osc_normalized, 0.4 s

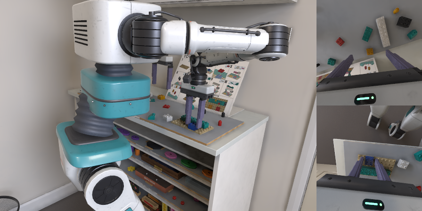R 349 -83 41, 0 0 -100, -23 97 0, 44. L 459 361 98, 0 0 -100, -10 100 0, 128. Base. Camera -243 -771 395, 50 81 -30, 86 -51 5

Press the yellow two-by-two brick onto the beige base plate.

[0.041, -0.022, 0.261, 0.001, 0.000, -0.123, 0.31, 0.000, 0.000, 0.000, 0.000, 0.000, 0.000, -0.37, 0.000, 0.000, 0.000]
